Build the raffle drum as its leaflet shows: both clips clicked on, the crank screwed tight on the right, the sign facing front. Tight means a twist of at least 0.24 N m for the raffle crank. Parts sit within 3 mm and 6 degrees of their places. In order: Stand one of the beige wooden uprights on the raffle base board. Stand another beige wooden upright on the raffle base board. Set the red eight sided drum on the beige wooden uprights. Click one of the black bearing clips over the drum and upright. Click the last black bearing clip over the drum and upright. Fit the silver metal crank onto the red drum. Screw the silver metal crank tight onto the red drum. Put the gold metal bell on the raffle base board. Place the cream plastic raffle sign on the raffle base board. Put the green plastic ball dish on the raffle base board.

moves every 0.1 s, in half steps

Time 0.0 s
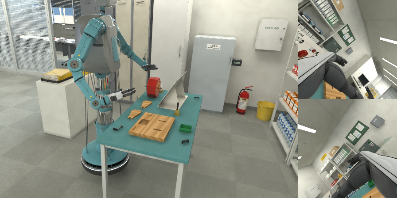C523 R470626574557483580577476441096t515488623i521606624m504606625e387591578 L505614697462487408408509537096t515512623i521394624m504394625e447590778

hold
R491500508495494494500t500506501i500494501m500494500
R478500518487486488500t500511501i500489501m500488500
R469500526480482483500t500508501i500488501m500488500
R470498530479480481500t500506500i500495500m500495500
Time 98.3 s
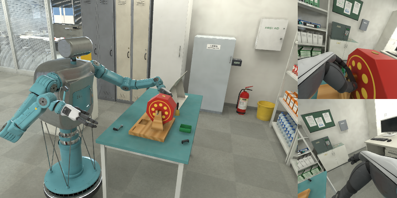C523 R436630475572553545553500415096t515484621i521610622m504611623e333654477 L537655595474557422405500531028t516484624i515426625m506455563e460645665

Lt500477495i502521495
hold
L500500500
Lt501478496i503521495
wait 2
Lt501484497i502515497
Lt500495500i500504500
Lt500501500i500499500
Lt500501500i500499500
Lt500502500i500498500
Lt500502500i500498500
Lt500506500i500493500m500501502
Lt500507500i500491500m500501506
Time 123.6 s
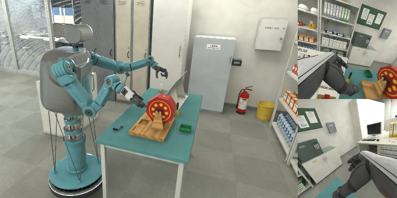C523 R498625520581557515518500402087t515491624i520603625m504584625e413655557 L534628671498557418400499502041t515492625i515415626m506456574e443618698

Rt500495499m500530504
Rm500515499
hold
hold
hold
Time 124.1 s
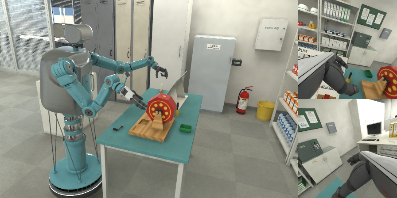C523 R498625520581557515518500402096t515488623i521606624m504606625e413655557 L534628671498557418400499502041t515492625i515415626m506456574e443618698

R490514512494492506500t500505501i500490501m500494500e483512480
R480530525490484514500t500510501i500484501m500489500e467522458
R472540531486480519500t500512501i500484501m500488500e456526440
R468544534483476520500t500514500i500487500m500488500e452522431
R468548536483476522500t500513500i500487500m500488500e454516425
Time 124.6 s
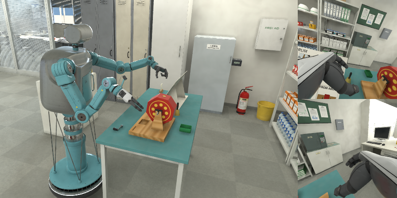C523 R491634527570569519534492406072t515502624i521586625m504592625e405660546 L534628671498557418400499502041t515492625i515415626m506456574e443618698

R469548539483476522500t500513500i500487500m500488500e458510439
R469548539483474520500t500514500i500488500m500488500e463508463
R469546539483474520500t500512500i500488500m500488500e466508481
R469548539483476522500t500510500i500495500m500488500e471506487
R469546539483476522500t500509500i500496500m500489500
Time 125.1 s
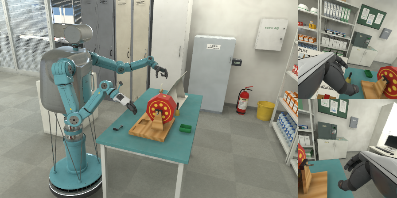C523 R482647537550584520555486418037t515520624i521570625m504573625e395662536 L534628671498557418400499502041t515492625i515415626m506456574e443618698

R469548539483476522500t500501500i500498500m500499500
R469546539483474522500t501512498i499489498m500497499
R469548539483474522500t500502500i500498500m500497500
R469548541485476521500t500503500
R469548541483476520500t500508498i500496499m500496499
